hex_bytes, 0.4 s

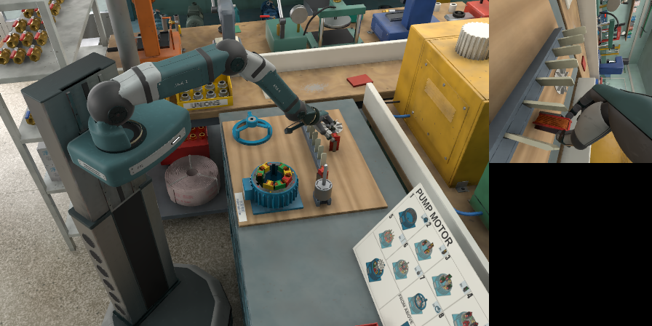R 292 1034 1258, 61 76 -21, 33 0 94, 14, tips 15 25 124, 15 64 125, 6 44 74. Base. Camera 1113, -2 68 73, 100 4 0

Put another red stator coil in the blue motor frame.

7FD8018058628CB871FFF80081C7FF8007F08008028067C1800800800
